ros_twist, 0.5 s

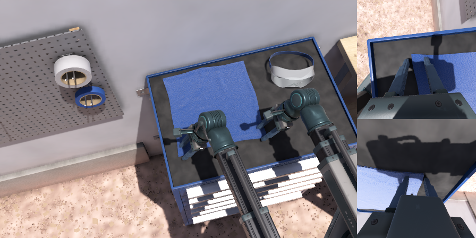R 467 -394 18, 29 28 -91, -70 72 0, 36. L 669 -192 18, 30 28 -91, 70 -72 0, 36. Camera 404 118 1250, 26 -30 -92, -85 -53 -7

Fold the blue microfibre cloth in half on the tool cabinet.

right_twist: {linear: {x: -0.002, y: 0.002, z: -0.005}, angular: {x: -0.06, y: 0.05, z: 0.00}}
right_gripper: {position: 0.036}
left_twist: {linear: {x: -0.002, y: 0.003, z: -0.004}, angular: {x: -0.06, y: 0.06, z: 0.00}}
left_gripper: {position: 0.036}
